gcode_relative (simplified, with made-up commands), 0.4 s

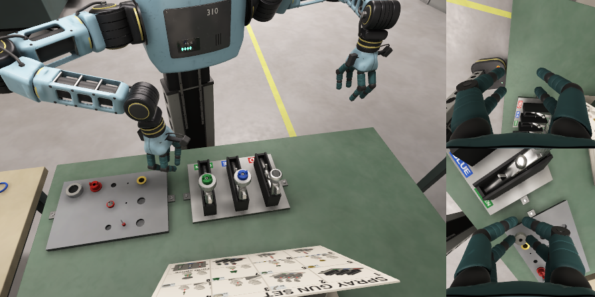R 368 -200 123, 9 10 -99, 74 -67 0, 5, tips 19 -12 130, 19 10 128, -19 16 131, -19 -17 131. L 381 400 216, 9 -1 -100, 99 -9 9, 49, tips 19 33 131, 19 -33 131, -19 -33 131, -19 33 131. Base. Camera 830 -237 715, -59 26 -77, 40 92 1

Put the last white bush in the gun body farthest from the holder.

T1 G91 G1 X42.3 Y68.5 Z48.4 A0.0 B0.0 C0.0 S5.8
T2 G91 G1 X0.0 Y0.0 Z0.0 A0.0 B0.0 C0.0 S49.4
